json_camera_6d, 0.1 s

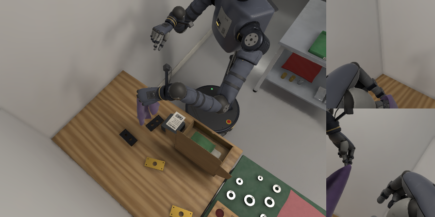R -29 -319 1147, -37 85 39, -50 17 -85, 13, tips 15 27 124, 15 67 126, 7 44 74, -10 40 66, -22 39 60. L -102 -75 1031, -31 -7 95, 93 -22 29, 0, tips 16 -39 125, 17 -52 126, 7 -45 63, -10 -43 56, -22 -42 51. Base. Camera 1386, -5 -44 -89
{"right": {"position": [-0.029, -0.319, 1.147], "rotation": [0.783, 0.505, -0.364, -0.503, 0.169, -0.848], "gripper": 0.013, "thumb": [0.015, 0.027, 0.124], "index": [0.015, 0.067, 0.126], "middle": [0.007, 0.044, 0.074], "ring": [-0.010, 0.040, 0.066], "little": [-0.022, 0.039, 0.060]}, "left": {"position": [-0.102, -0.075, 1.031], "rotation": [-0.188, -0.973, -0.131, 0.931, -0.219, 0.293], "gripper": 0.000, "thumb": [0.016, -0.039, 0.125], "index": [0.017, -0.052, 0.126], "middle": [0.007, -0.045, 0.063], "ring": [-0.010, -0.043, 0.056], "little": [-0.022, -0.042, 0.051]}, "base": [0.000, 0.000, 0.000]}

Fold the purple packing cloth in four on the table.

{"right": {"position": [-0.028, -0.318, 1.147], "rotation": [0.783, 0.505, -0.364, -0.503, 0.169, -0.848], "gripper": 0.013, "thumb": [0.015, 0.027, 0.125], "index": [0.015, 0.067, 0.126], "middle": [0.007, 0.044, 0.075], "ring": [-0.010, 0.040, 0.066], "little": [-0.021, 0.039, 0.059]}, "left": {"position": [-0.120, -0.094, 1.041], "rotation": [-0.157, -0.979, -0.131, 0.943, -0.188, 0.276], "gripper": 0.001, "thumb": [0.017, -0.058, 0.118], "index": [0.019, -0.034, 0.118], "middle": [0.007, -0.045, 0.062], "ring": [-0.010, -0.043, 0.056], "little": [-0.021, -0.041, 0.052]}, "base": [0.000, 0.000, 0.036]}
